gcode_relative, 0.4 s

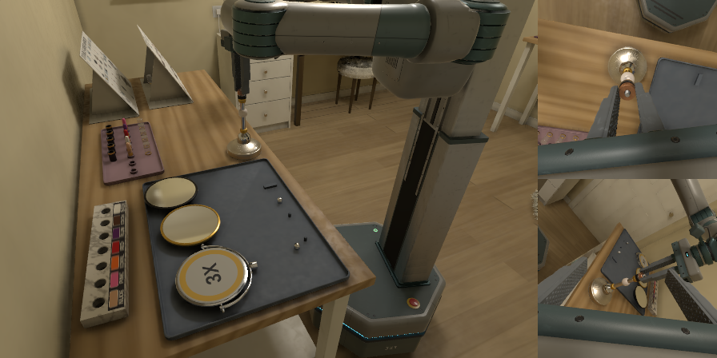R 435 -334 307, -10 94 -33, 61 32 72, 128. L 533 -109 227, 0 0 -100, -57 82 0, 26. Base. Camera 561 920 614, -9 -81 -58, -99 11 0

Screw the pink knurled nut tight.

T2 G91 G1 X-0.3 Y0.2 Z-0.3 A0.1 B0.1 C-48.6 S0.3
